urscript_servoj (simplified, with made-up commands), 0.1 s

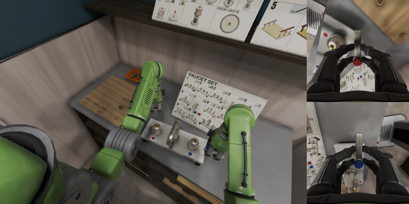R joints -10 -29 83 61 65 -151 -100, 446 -124 969, 1 4 -100, -99 10 0, 9, tips 19 -9 145, 18 16 146, -18 17 146, -18 -14 146. L joints 0 12 51 51 124 146 -34, 586 184 972, 4 -4 -100, 92 39 2, 9, tips 19 11 146, 18 -14 146, -18 -16 146, -18 15 146. Torso joints 756. Base. Head 20 49. Camera 108 26 1600, 62 22 -75, 34 -94 0
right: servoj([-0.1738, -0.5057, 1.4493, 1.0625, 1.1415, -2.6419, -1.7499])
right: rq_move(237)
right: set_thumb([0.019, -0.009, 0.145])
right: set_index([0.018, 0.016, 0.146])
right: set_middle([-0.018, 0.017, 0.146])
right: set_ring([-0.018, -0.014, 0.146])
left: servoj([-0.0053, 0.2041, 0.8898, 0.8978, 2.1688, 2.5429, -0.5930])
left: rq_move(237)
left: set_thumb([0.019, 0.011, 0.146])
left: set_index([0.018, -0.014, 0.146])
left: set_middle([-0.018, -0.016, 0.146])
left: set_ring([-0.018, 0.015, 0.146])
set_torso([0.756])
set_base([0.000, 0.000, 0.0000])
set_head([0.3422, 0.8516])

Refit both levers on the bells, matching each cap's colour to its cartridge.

right: servoj([-0.2606, -0.3255, 1.4346, 0.8897, 1.1159, -2.6365, -1.6677])
right: rq_move(255)
right: set_thumb([0.019, 0.018, 0.128])
right: set_index([0.018, -0.025, 0.119])
right: set_middle([-0.018, -0.025, 0.119])
right: set_ring([-0.018, 0.026, 0.120])
left: servoj([-0.0438, -0.0482, 1.1917, 0.8635, 2.0530, 2.6553, -1.0046])
left: rq_move(255)
left: set_thumb([0.018, -0.016, 0.129])
left: set_index([0.018, 0.027, 0.119])
left: set_middle([-0.018, 0.025, 0.120])
left: set_ring([-0.018, -0.024, 0.122])
set_base([0.000, 0.000, 0.0001])
